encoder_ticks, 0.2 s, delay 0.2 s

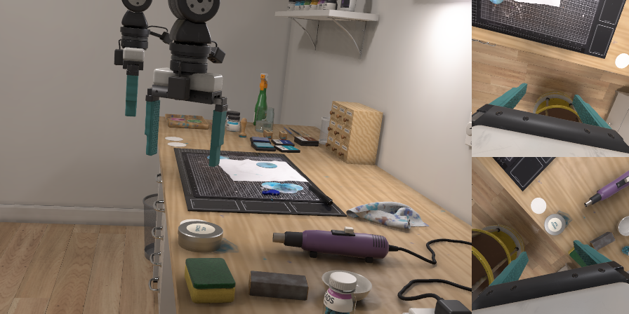R joints 14 43 17 81 -24 59 -50, 687 -215 931, 0 0 -100, 88 -48 0, 110. L joints -5 30 -10 104 -6 46 0, 589 197 941, 0 0 -100, 0 -100 0, 110. Camera 607 -1162 1158, 18 96 -23, 98 -16 9
2211,2538,2238,2970,1772,2718,1475,110,1989,2384,1930,3229,1984,2576,2048,110

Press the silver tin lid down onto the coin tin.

done
